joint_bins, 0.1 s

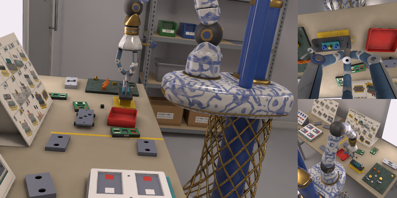R joints 29 13 28 135 -12 35 -40, 364 -16 144, -3 -1 -100, 65 76 -3, 15, tips 0 -16 146, 13 7 146, -14 8 146. Torso joints 576. Base. Camera 570 1261 426, -22 -93 -29, -97 20 12

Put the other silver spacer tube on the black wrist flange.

127 137 127 129 117 120 138 0 128 128 128 128 128 128 128 128 128 128 128 128 128
